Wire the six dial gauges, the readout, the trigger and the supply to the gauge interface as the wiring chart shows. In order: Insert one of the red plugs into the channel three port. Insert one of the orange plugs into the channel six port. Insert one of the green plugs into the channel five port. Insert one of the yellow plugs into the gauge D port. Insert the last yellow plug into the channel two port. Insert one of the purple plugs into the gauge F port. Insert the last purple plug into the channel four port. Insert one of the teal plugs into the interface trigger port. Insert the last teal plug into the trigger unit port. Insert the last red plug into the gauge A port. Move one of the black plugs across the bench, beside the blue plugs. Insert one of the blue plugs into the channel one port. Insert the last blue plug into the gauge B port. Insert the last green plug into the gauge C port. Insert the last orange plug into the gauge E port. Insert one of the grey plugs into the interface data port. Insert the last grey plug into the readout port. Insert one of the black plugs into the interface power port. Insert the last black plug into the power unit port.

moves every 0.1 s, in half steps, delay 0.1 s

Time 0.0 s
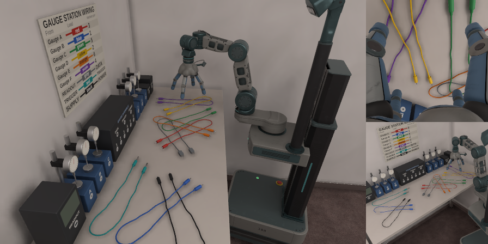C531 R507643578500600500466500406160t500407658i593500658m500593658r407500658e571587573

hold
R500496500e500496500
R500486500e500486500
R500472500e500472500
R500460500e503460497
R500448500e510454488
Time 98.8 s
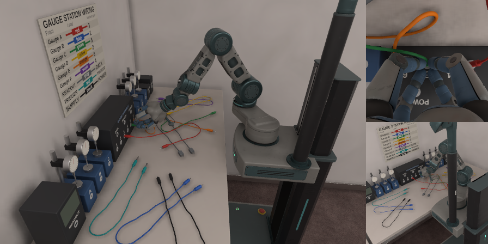C531 R445660516420559509451443434007t500486656i513500656m500512655r488500655e535561513

Rt500523486i466500476m500468478r532500478
R494500501t500522487i467500476
R489500501
R482500503t500521487i468500476m500471478r529500478
R476498504t500520487i469500477m500471479r528500479
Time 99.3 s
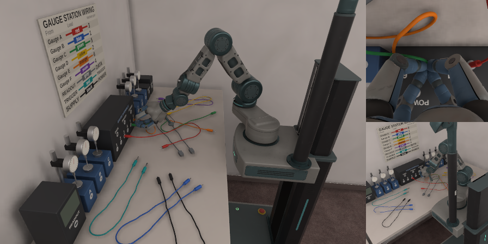C531 R444660516420560509450443434001t500489655i510500655m500509654r492500654e535562513

R473498504t500517490i474500482m500476484r523500484
R475500502t500513493i479500487m500481489r518500489
R478498505t500510495i484500490m500486492r513500492
Rt500506498i489500495m500492496r508500496
Rt500502499i495500498m500497499r502500499
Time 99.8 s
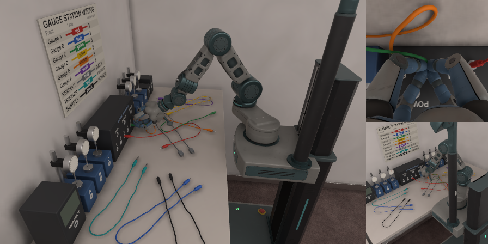C531 R443660516421560509450444434002t500488656i511500656m500510655r491500655e534562513

hold
hold
R485500503t500503499m500496498
R490500502t500501500i498500499m500500499r500500499
R496500502t500494501i505500500m500507501r493500501
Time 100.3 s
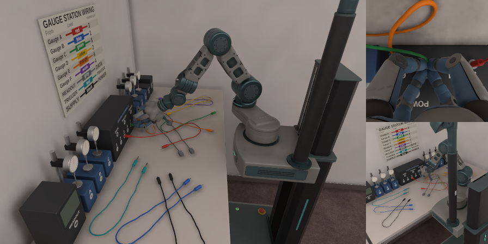C531 R442660516421560509450444434005t500487656i513500656m500511656r489500655e534562513

R502500501t500490501i510500501m500512501r488500502
R508498499t500489501i511500501r489500502
R514492499t500493501i510500501m500507501
R524480502t500498501i504500501
R534472510500498500500
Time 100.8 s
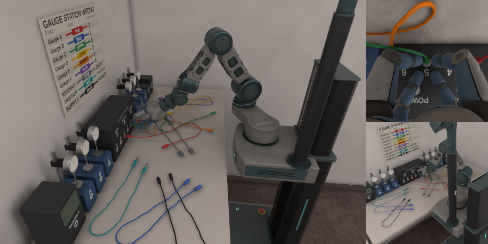C531 R445658516420559509451443434028t500476658i524500657m500523657r477500657e537560513

R543472530500496497500t500501500i499500500
R548480555499492494500m500501500
R550492583499484492500
R548500605499474489500
R545500612499464489500
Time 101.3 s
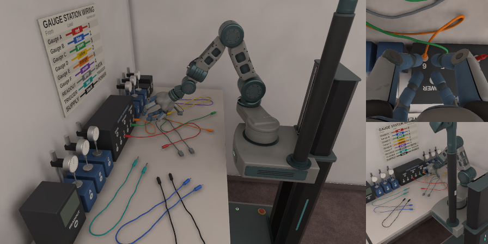C531 R456654529422563503454445430028t500476658i524500657m500524657r477500657e549556522

R543498614499456489500
R543500614500454490500e531540601
R543504614500452490500
R545514612502456491500
R541524607502460491500
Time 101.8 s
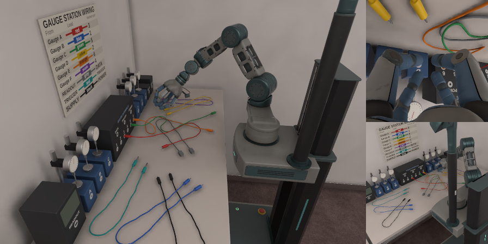C531 R468655558434570475478450416028t500477658i524500657m500524657r477500657e558563547

R537532587504468493500
R527534564504478495500
R513526534501488498500
R504518514
hold
